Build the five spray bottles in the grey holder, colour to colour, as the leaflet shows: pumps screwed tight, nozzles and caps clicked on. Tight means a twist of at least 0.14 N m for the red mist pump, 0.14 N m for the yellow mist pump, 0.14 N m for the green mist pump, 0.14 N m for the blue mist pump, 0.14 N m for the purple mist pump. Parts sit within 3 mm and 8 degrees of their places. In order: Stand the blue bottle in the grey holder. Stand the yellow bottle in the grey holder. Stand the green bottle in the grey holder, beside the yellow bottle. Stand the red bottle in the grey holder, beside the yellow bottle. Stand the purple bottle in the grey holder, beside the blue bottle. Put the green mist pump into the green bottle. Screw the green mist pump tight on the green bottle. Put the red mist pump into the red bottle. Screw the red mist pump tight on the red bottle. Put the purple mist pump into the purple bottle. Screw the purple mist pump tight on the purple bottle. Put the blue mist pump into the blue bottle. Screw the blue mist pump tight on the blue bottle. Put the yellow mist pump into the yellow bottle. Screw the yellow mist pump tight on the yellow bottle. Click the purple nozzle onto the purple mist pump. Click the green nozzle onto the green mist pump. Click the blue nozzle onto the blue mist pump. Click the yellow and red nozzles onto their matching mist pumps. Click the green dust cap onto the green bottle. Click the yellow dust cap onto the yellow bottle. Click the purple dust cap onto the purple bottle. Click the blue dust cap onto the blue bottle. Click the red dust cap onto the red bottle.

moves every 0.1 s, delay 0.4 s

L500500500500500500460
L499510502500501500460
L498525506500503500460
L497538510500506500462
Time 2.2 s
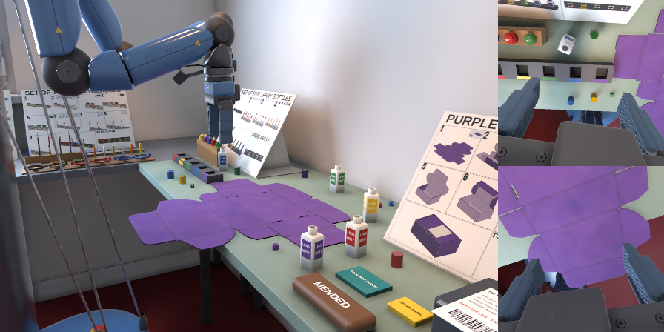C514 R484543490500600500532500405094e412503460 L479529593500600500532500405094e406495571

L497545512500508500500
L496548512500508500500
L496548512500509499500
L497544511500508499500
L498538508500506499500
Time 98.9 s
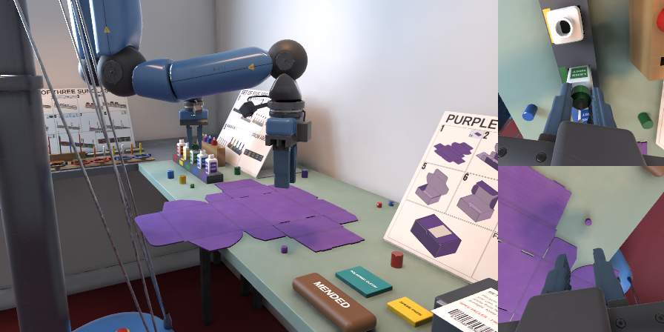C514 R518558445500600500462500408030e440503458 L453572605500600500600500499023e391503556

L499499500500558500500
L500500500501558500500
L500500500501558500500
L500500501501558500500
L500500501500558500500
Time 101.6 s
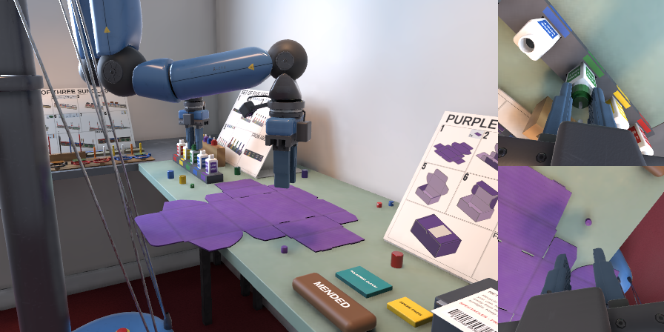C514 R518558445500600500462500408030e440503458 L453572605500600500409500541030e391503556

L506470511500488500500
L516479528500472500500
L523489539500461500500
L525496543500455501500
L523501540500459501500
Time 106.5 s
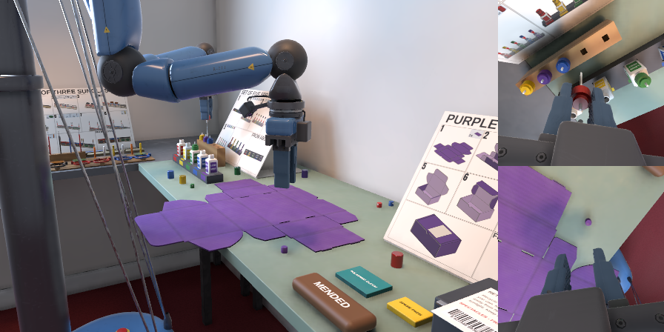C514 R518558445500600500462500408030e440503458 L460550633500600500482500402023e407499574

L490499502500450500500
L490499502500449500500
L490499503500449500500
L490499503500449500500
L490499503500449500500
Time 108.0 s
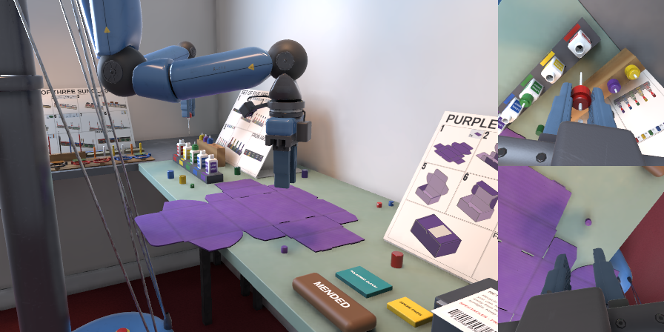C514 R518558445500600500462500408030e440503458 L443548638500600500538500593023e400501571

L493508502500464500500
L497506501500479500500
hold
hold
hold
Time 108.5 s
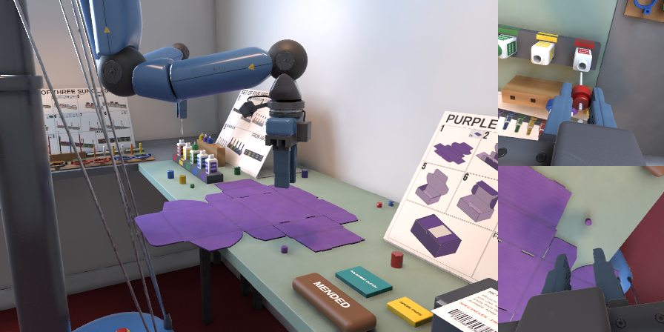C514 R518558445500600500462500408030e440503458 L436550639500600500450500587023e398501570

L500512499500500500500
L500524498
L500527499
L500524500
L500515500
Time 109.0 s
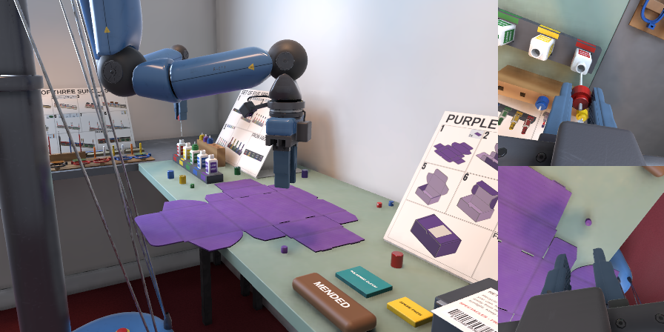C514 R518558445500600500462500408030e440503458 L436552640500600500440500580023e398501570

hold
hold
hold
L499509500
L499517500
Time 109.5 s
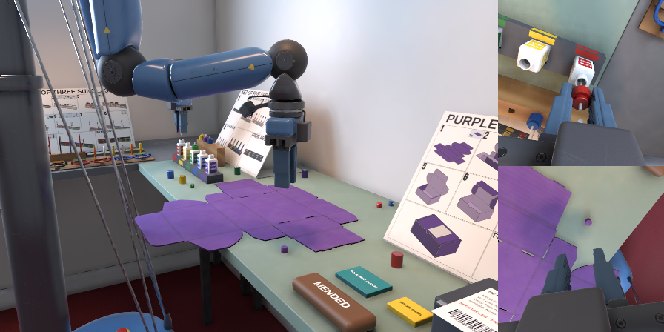C514 R518558445500600500462500408030e440503458 L436563639500600500440500580023e397502570

L500515500
L500510500
L500507500
L500506500
hold
hold
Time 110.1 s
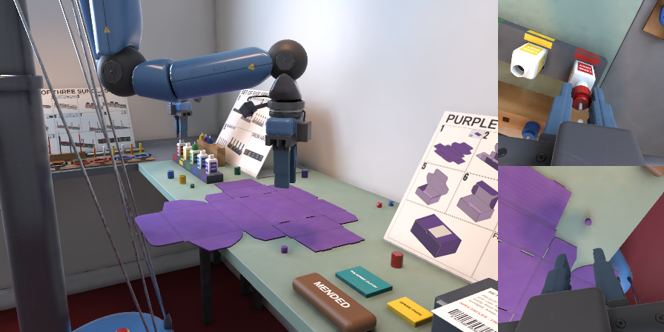C514 R518558445500600500462500408030e440503458 L436569639500600500440500580023e397502570

L500501500500525500500
L500501500500550500500
L500501499500557500500
L500501499500558500500
L500501500500559500500
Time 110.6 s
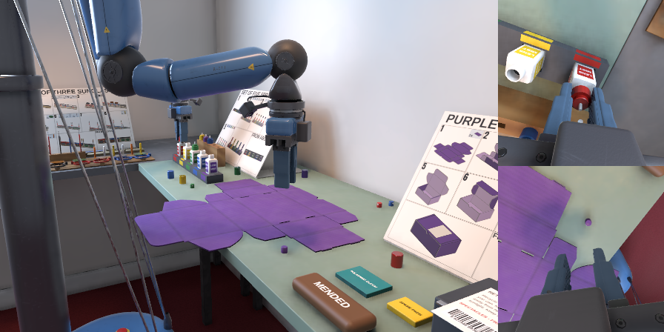C514 R518558445500600500462500408030e440503458 L436571639500600500440500580023e398501570

L500501500500559500500
L500501499500558500500
L500501499500558500500
L500501500500559500500
L499501500500559500500
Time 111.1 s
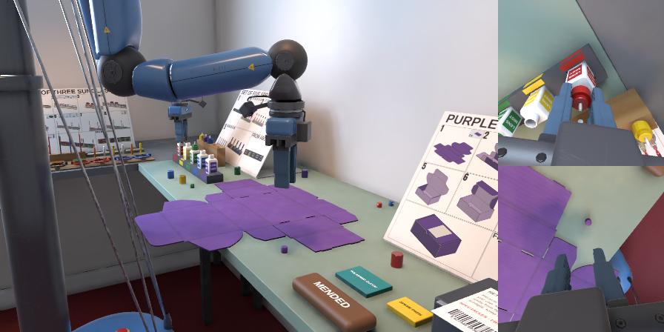C514 R518558445500600500462500408030e440503458 L436571639500600500539500592023e398502570

L499501500500558500500
L500501500500558500500
L500501500500559501500
L500501500500559501500
L499501500500558500500
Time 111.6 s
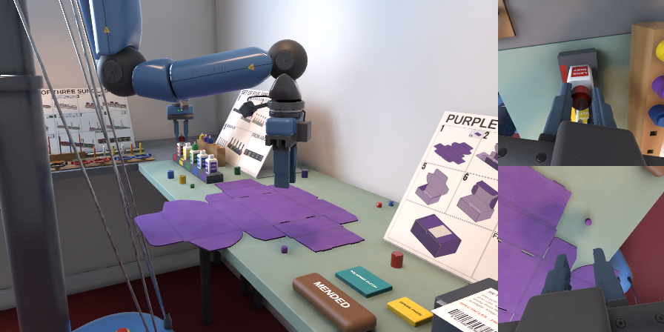C514 R518558445500600500462500408030e440503458 L436571639500600500600500504023e397502570

L499500500500558500500
L500500500500559500500
L500500500500559500500
L500500500500558500500
L500500500500558500500
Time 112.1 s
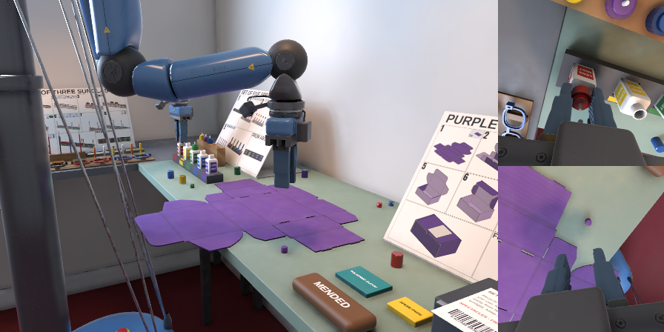C514 R518558445500600500462500408030e440503458 L436571639500600500547500412023e397502570

L500500500500559500500
L500499500500559500500
L500499500500558500500
L501499500500554500500
L500500500500533500500
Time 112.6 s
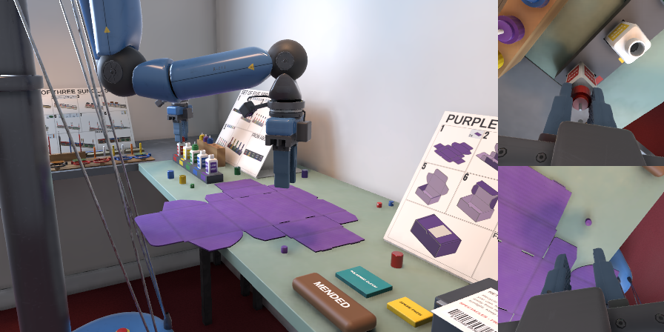C514 R518558445500600500462500408030e440503458 L436571639500600500441500419023e397502570

L500500500500511500500
hold
hold
L500500500500500500514
L500499500500500500511
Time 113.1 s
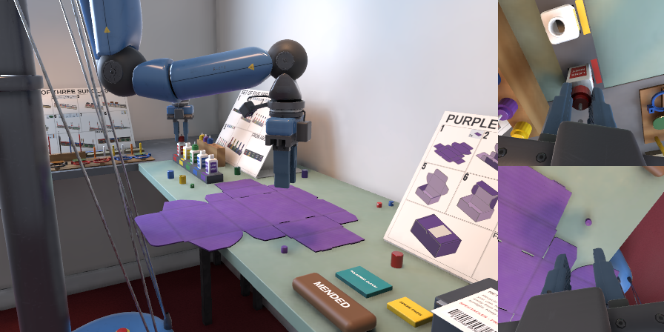C514 R518558445500600500462500408030e440503458 L436571639500600500400500502023e398501570

hold
L500500500
hold
hold
L500500500500487500500
L500500499500463500500
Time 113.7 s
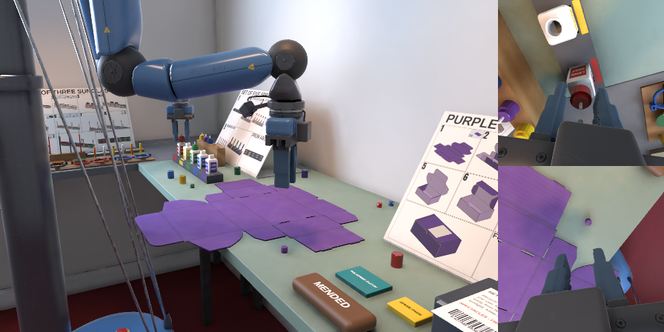C514 R518558445500600500462500408030e440503458 L436571639500600500400500503034e398501570

L500499499500447500500
L500499500500442500500
L500500500500442500500
L500500500500442500500
L500500500500441500500
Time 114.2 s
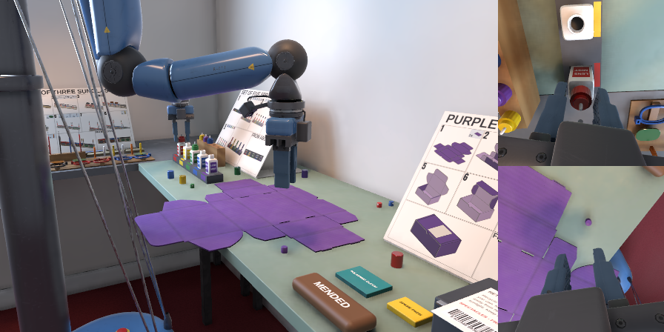C514 R518558445500600500462500408030e440503458 L436571639500600500406500467034e398501570

L500500500500441500500
L499500500500442500500
L499500500500442500500
L500499500500441500500
L500499500500442500500
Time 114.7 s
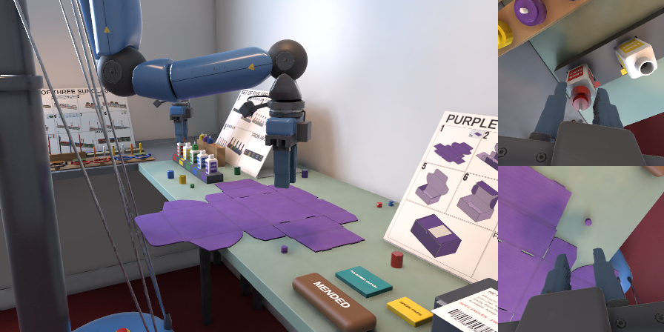C514 R518558445500600500462500408030e440503458 L436571639500600500490500401034e398502570

L500500500500442500500
L500500500500442500500
L500500500500442500500
L500500500500442500500
L500500500500441499500
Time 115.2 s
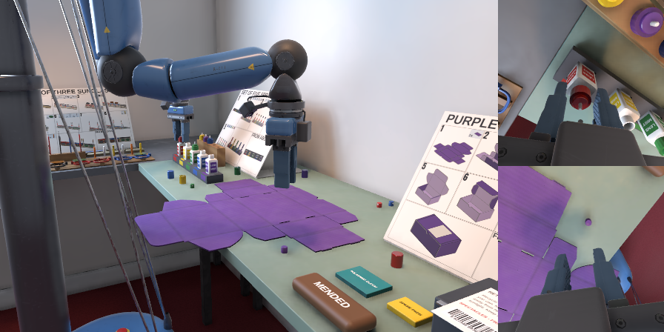C514 R518558445500600500462500408030e440503458 L436571639500600500585500447034e397502570

L500499500500441499500
L500499499500442500500
L500500499500442500500
L500500500500442500500
L500500500500442500500
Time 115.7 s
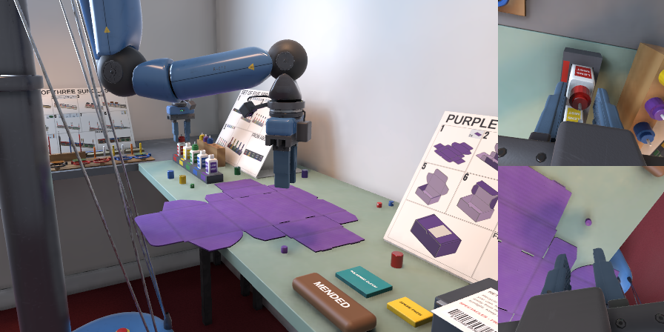C514 R518558445500600500462500408030e440503458 L436571639500600500584500554034e398502570

L500500500500455500466
L500500500500479500500
L500499500500495500500
hold
hold
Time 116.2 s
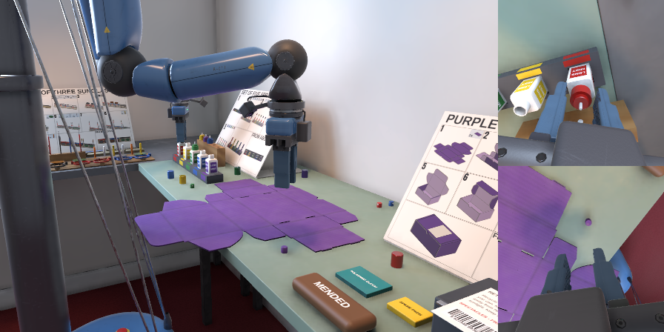C514 R518558445500600500462500408030e440503458 L436571639500600500491500600034e398502570

hold
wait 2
L500500500500513500500
L500500500500537500500
L500500500500553500500
L500500500500558500500
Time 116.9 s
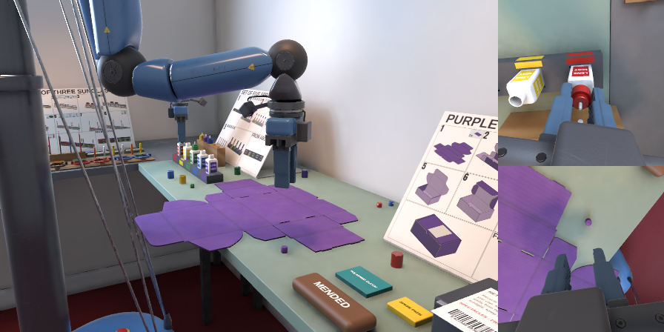C514 R518558445500600500462500408030e440503458 L436571639500600500481500598023e398502570

L500500500500558500500
L500500500500558500500
L500500500500558500500
L500500500500559500500
L500500500500559500500
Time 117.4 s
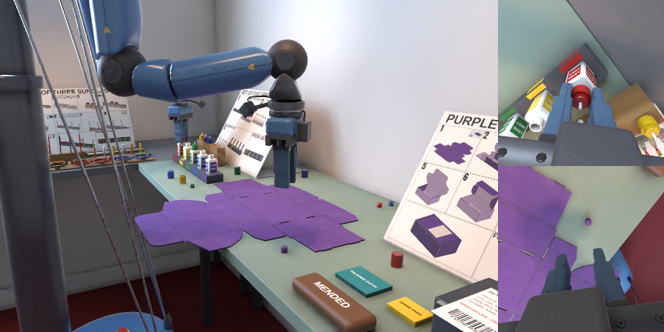C514 R518558445500600500462500408030e440503458 L436571639500600500549500587023e398502570

L500500500500558500500
L500500500500558500500
L500500500499559500500
L500500500499558500500
L500500500500558500500
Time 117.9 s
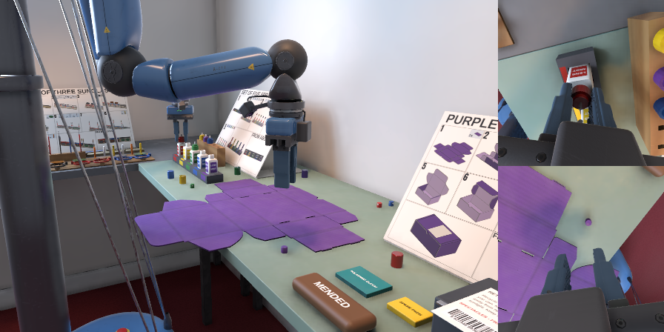C514 R518558445500600500462500408030e440503458 L436571639500600500600501493023e398502570

L500500500500558499500
L500500500500558500500
L501500500500558500500
L501500500500559500500
L500500499500559500500
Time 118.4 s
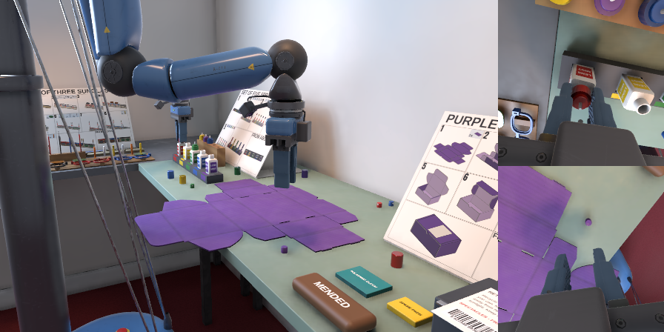C514 R518558445500600500462500408030e440503458 L436571639500600500537500407023e398502570

L500500499500558500500
L500500499500558500500
L500500500499558500500
L500500500499545500500
L500500499500521500500
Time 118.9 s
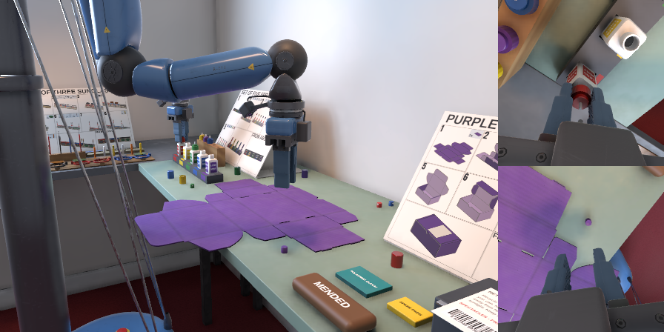C514 R518558445500600500462500408030e440503458 L436572639500600500432500427023e397502570

hold
hold
L500500500499500500515
L500500500499500500511
hold
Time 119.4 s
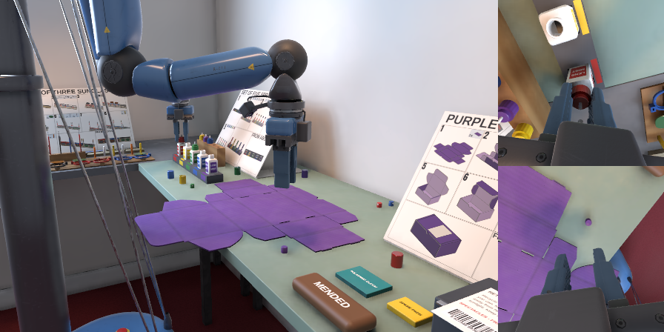C514 R518558445500600500462500408030e440503458 L436572639500600500400500503023e398502570

hold
L500499500500496500500
L500499500500475500500
L500500500500453500500
L500500500500444500500
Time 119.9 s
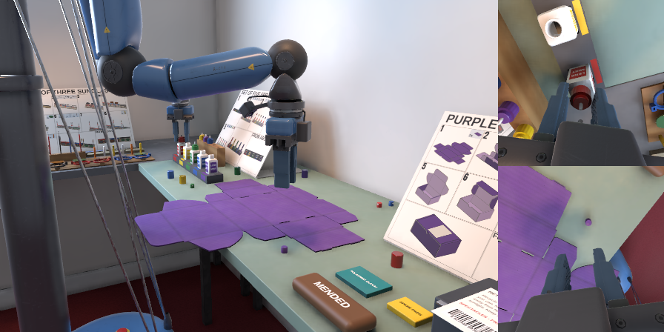C514 R518558445500600500462500408030e440503458 L436572639500600500400500503034e398502570

L500500500500442500500
L500500500500442500500
L500500500500442500500
L499499500500442500500
L499499500500442500500
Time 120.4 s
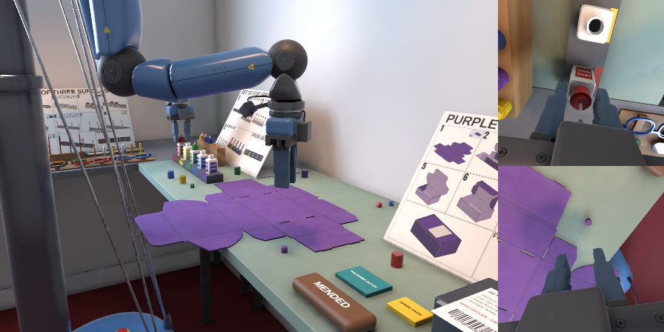C514 R518558445500600500462500408030e440503458 L436572639500600500416500446034e398502570

L500500500500442500500
L500500500500441500500
L500500500500442500500
L500500500500442500500
L500500500500442500500
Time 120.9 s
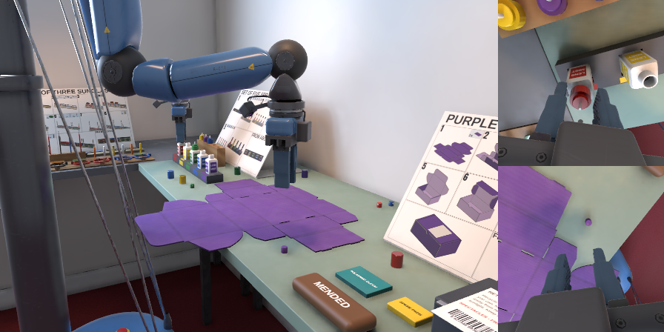C514 R518558445500600500462500408030e440503458 L436572639500600500511500401034e397502570

L500499500500442500500
L500499500500441500500
L500500500500442500500
L500500500500442499500
L500500500500442499500
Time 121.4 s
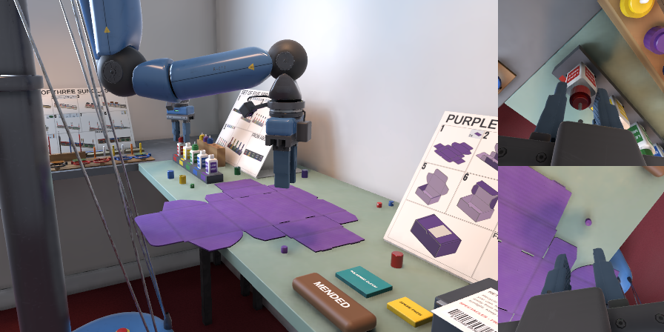C514 R518558445500600500462500408030e440503458 L436572639500600500594500467034e398502570

L500500499500442500500
L500500500500442500500
L500500500500442500500
L500499500500446500466
L500499500500466500500
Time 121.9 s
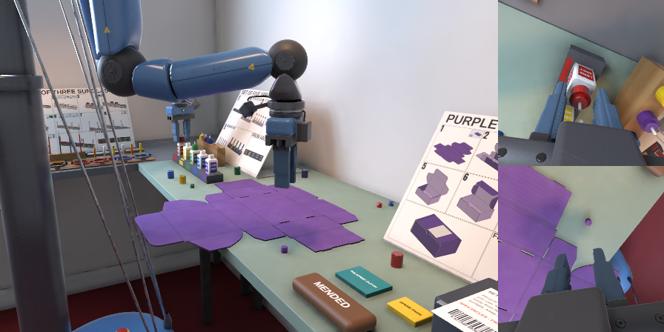C514 R518558445500600500462500408030e440503458 L436572639500600500570500571034e398502570

hold
hold
L500500500500500500500
hold
L500500500500504500500
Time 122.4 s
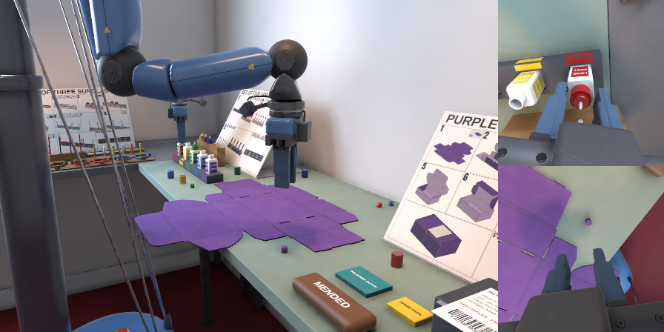C514 R518558445500600500462500408030e440503458 L436572639500600500482500598034e398501570

L500500500500525500500
L500500500500547500500
L500500500500556500500
L500500500500558500500
L500500500500558500500
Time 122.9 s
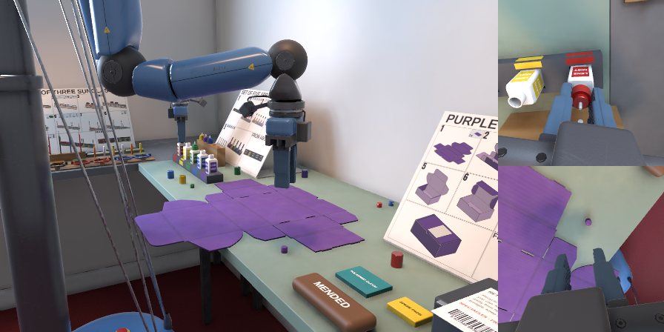C514 R518558445500600500462500408030e440503458 L436572639500600500483500599023e398501570

L500500500500559500500
L500500500500558500500
L500500500500558500500
L500500500500559500500
L500500500500559499500
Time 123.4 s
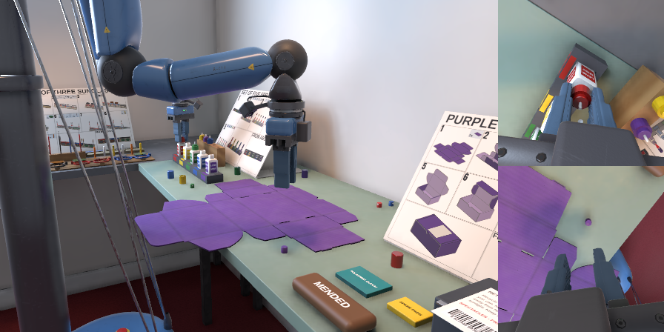C514 R518558445500600500462500408030e440503458 L436572639500600500575500566023e398501570

L500500500500558499500
L500500500500558500500
L501500500500558500500
L501500500500558500500
L500500500500558500500
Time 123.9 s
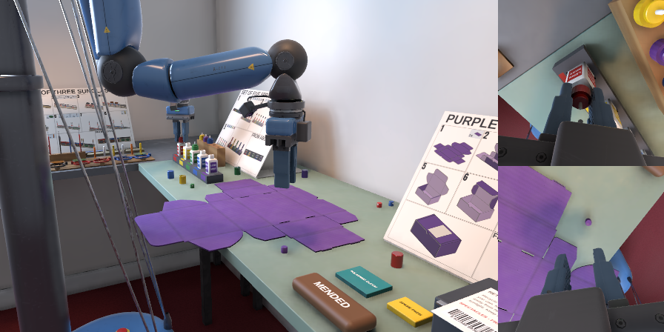C514 R518558445500600500462500408030e440503458 L436572639500600500592500460023e398502570

L500500500500558499500
L500500500500558499500
L501500499500559500500
L501500499500559500500
L500500500500558500500
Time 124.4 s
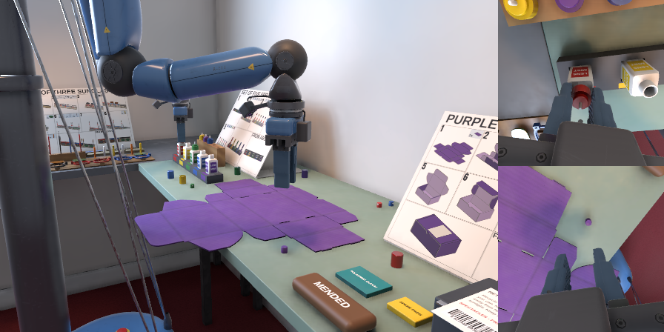C514 R518558445500600500462500408030e440503458 L436572639500600500504500400023e398501570

L500500500499558500500
L500500499500554500500
L500500499500533500500
L500500499500511500500
hold
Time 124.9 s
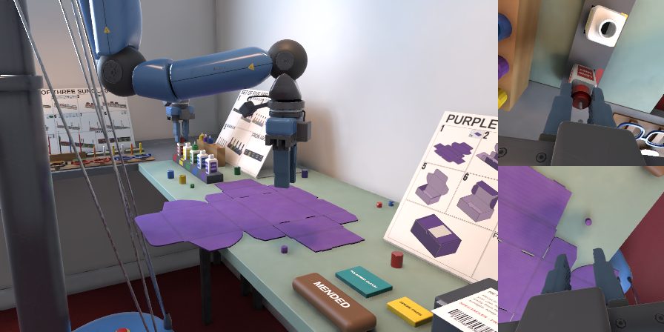C514 R518558445500600500462500408030e440503458 L436572639500600500412500453023e398502570

hold
L500500500499500500515
L500500500499500500511
hold
hold
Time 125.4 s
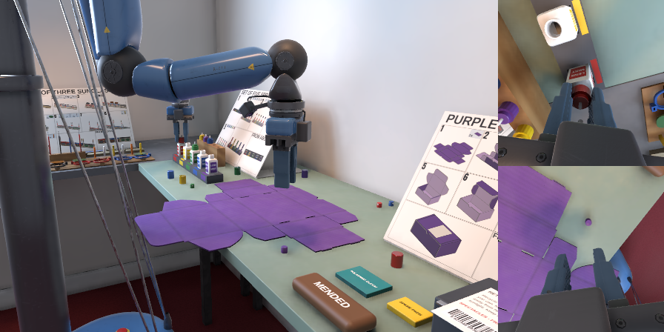C514 R518558445500600500462500408030e440503458 L436572639500600501400500503023e397502570

hold
hold
L500499500500496500500
L500499500500475500500
L500500500500453500500
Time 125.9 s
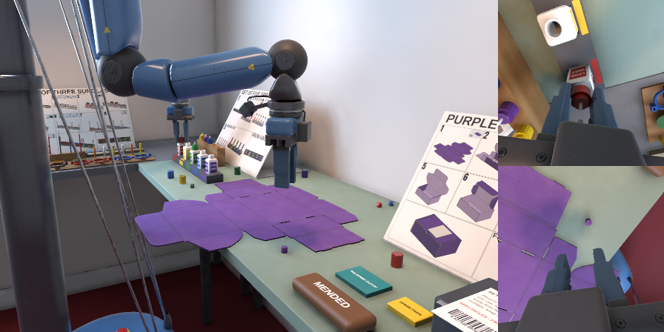C514 R518558445500600500462500408030e440503458 L436572639500600500400500503033e398501570

L500500500500444500500
L500500500500442500500
L500499500500442500500
L500500500500442500500
L500500500500442500500
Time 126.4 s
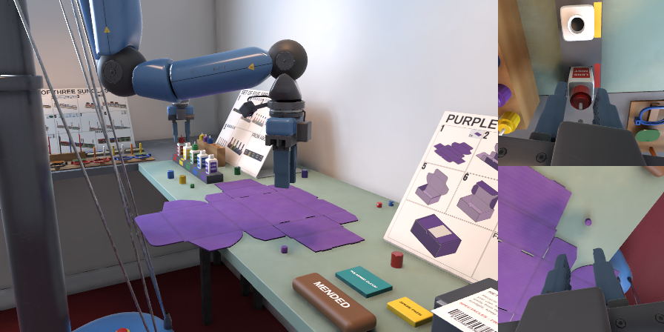C514 R518558445500600500462500408030e440503458 L436572639500600500406500466034e398501570

L499500500500442500500
L499500500500442500500
L500500500500442500500
L500499500500442500500
L500499500500442500500
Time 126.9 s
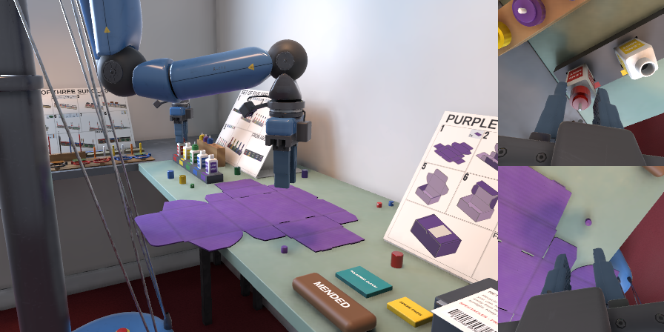C514 R518558445500600500462500408030e440503458 L436572639500600500489500401034e398501570

L500500500500442500500
L500500500500442500500
L500500500500442500500
L500500500500441500500
L500500500500441500500
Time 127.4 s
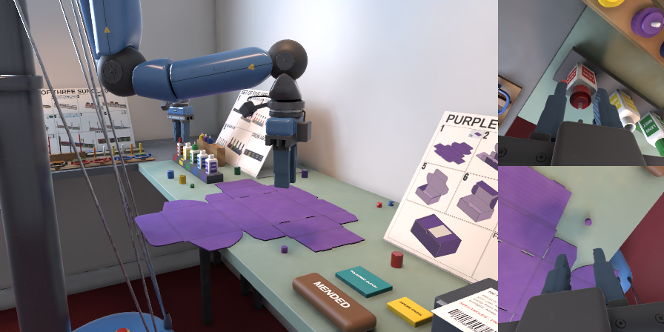C514 R518558445500600500462500408030e440503458 L436572639500600500585500447034e398502570

L500499500500446500466
L500499499500467499500
L500500500500489499500
hold
hold
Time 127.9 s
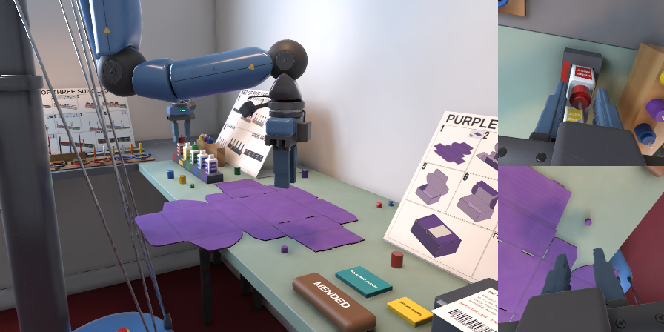C514 R518558445500600500462500408030e440503458 L436572639500600500584500554034e398501570

hold
L500500500500505500500
L500500500500525500500
L500500500500547500500
L500500500501556500500
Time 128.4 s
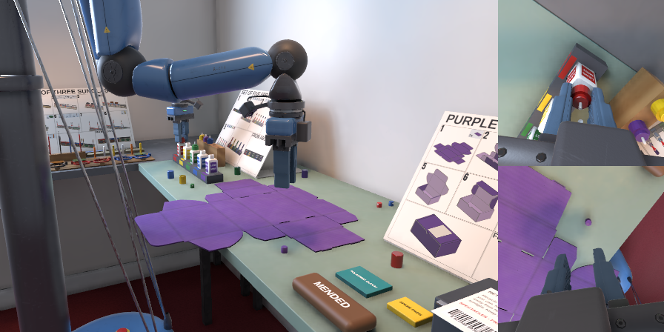C514 R518558445500600500462500408030e440503458 L436572639500600500565500576023e398501570

L500500500501558500500
L500500500500558500500
L500500500500558500500
L500500500500559500500
L500499500500559500500
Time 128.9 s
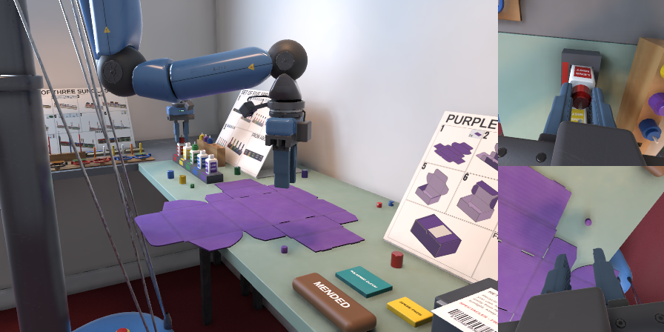C514 R518558445500600500462500408030e440503458 L436572639500600500597500526023e398502570

L500499500500558500500
L500500500500558500500
L501500500500558500500
L501500500500559499500
L500500500500558499500
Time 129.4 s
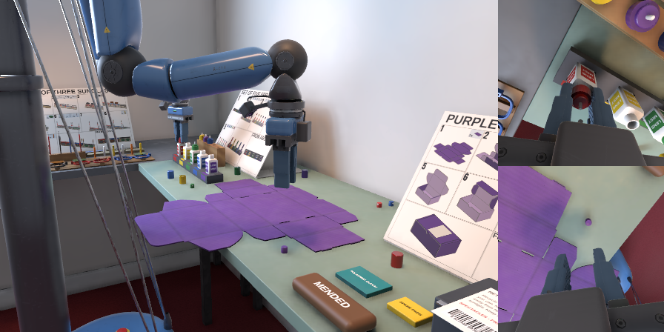C514 R518558445500600500462500408030e440503458 L436572639500600500565500424023e398501570

L500500500500557499500
L500500500500557500500
L500500499500554500500
L500500499500547500500
L500500499500539500500
